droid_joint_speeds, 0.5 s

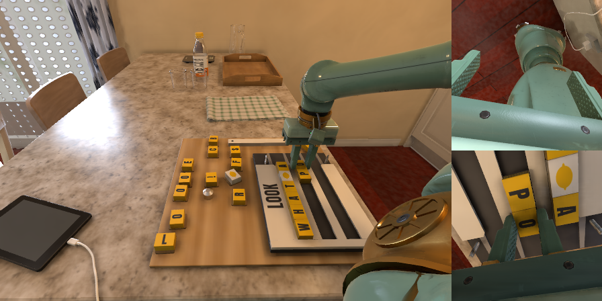R joints 36 115 -40 117 129 -83 79, 327 -507 46, 0 1 -100, 70 72 1, 26. L joints 148 46 -86 114 -96 139 -156, 320 189 315, 0 0 -100, 0 -100 0, 110. Torso joints 275. Base. Head -45 36. Camera 154 -62 406, 57 -57 -59, -71 -71 0

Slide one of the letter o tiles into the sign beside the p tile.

[0.01, 0.01, -0.01, 0.00, 0.00, 0.01, -0.01, 0.63, 0.00, 0.00, 0.00, 0.00, 0.00, 0.00, 0.00, 0.00, 0.000, 0.000, 0.000, 0.000, 0.00, 0.00]
